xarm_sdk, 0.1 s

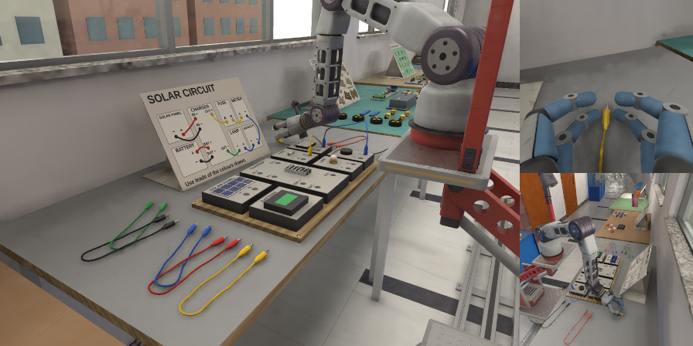R 849 -265 43, 85 -28 -45, -31 -95 0, 22, tips 18 -20 130, 18 18 128, -18 18 147, -18 -18 147. Base. Camera 128 991 451, 51 -78 -37, -84 -54 -1
arm.set_servo_cartesian([849.2, -264.7, 43.4, 179.7, -63.1, -18.0])
arm.set_gripper_position(147)
arm.move_thumb(18.4, -19.7, 130.5)
arm.move_index(18.4, 18.2, 127.9)
arm.move_middle(-18.4, 17.9, 146.8)
arm.move_ring(-18.4, -18.0, 146.6)
base.move(0.0, 0.0, 0.0)

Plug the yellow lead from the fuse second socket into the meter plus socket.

arm.set_servo_cartesian([849.5, -263.3, 36.4, 180.5, -63.4, -19.2])
arm.set_gripper_position(149)
arm.move_thumb(18.4, -20.5, 130.3)
arm.move_index(18.4, 17.4, 127.9)
arm.move_middle(-18.4, 17.8, 146.8)
arm.move_ring(-18.4, -18.2, 146.8)
